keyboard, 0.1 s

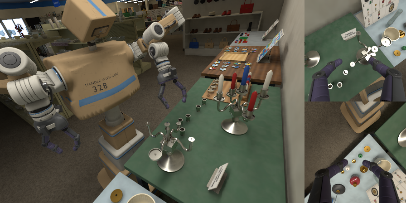R -348 375 350, 1 100 0, 99 -1 13, 36, tips 0 -27 146, 0 26 146. L 59 353 542, 22 86 -46, -91 0 -42, 67, tips 0 42 146, 0 -41 147. Base. Camera 637, -6 53 85, 99 12 0

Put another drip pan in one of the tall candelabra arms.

L> d11 f4 w17 q2
